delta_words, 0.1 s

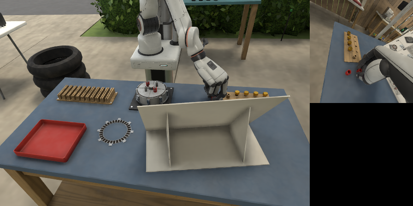R 230 611 771, 0 100 1, 73 1 -68, 8, tips 22 53 176, 33 84 178, 9 81 177, -14 58 84, -30 58 76. Base. Camera 636, -4 64 77, 100 7 0

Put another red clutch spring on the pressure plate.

R up 3 close 8t500509497i499495498m500496497r499501497l500501498 B500500500
